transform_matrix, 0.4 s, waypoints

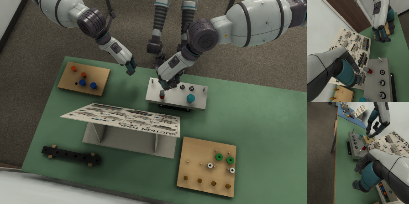R 576 -148 899, 0 0 -100, 53 85 0, 32, tips 21 32 153, 34 84 155, 9 85 154. L 676 78 979, 17 12 -98, -59 81 0, 0, tips 21 -43 153, 24 -73 155, 9 -56 81. Base. Camera 1052 104 1772, -35 -10 -93, -19 98 -3
right matrix: -0.849 0.528 -0.002 0.576 0.528 0.849 -0.001 -0.148 0.001 -0.002 -1.000 0.899; gripper: 0.032; thumb: 0.021 0.032 0.153; index: 0.034 0.084 0.155; middle: 0.009 0.085 0.154
left matrix: -0.790 -0.590 0.169 0.676 -0.576 0.808 0.124 0.078 -0.210 0.001 -0.978 0.979; gripper: 0.000; thumb: 0.021 -0.043 0.153; index: 0.024 -0.073 0.155; middle: 0.009 -0.056 0.081
base: 0.000 0.000 0.000

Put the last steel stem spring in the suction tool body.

right matrix: -0.849 0.528 -0.001 0.576 0.528 0.849 -0.001 -0.148 0.000 -0.002 -1.000 0.900
left matrix: -0.730 -0.667 0.150 0.629 -0.652 0.745 0.140 0.043 -0.206 0.004 -0.979 0.963; thumb: 0.023 -0.050 0.151; index: 0.025 -0.066 0.153
